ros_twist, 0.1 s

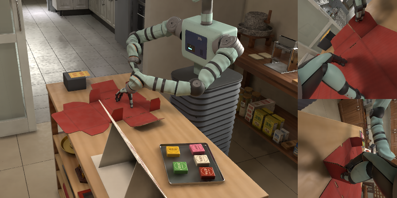R 449 -129 64, 50 1 -86, 0 100 1, 0, tips 13 35 104, 18 44 105, 6 44 105. L 557 -13 13, 2 -3 -100, -26 96 -3, 81, tips 13 11 103, 18 -89 104, 4 -89 105. Base. Camera 1390 1385 877, -52 -73 -46, -83 56 5

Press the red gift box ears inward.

right_twist: {linear: {x: 0.016, y: 0.014, z: 0.009}, angular: {x: -0.02, y: 0.09, z: 0.00}}
right_gripper: {position: 0.000}
right_thumb: {thumb_x: 0.000, thumb_y: 0.000, thumb_z: 0.000}
right_index: {index_x: -0.001, index_y: -0.007, index_z: -0.009}
right_middle: {middle_x: -0.004, middle_y: -0.017, middle_z: -0.007}
left_twist: {linear: {x: 0.000, y: 0.000, z: 0.000}, angular: {x: 0.00, y: 0.00, z: 0.00}}
left_gripper: {position: 0.081}
left_thumb: {thumb_x: 0.010, thumb_y: -0.004, thumb_z: -0.005}
left_index: {index_x: 0.000, index_y: 0.000, index_z: 0.000}
left_middle: {middle_x: 0.000, middle_y: 0.000, middle_z: 0.000}
cmd_vel: {linear: {x: 0.000, y: 0.000}, angular: {z: 0.00}}
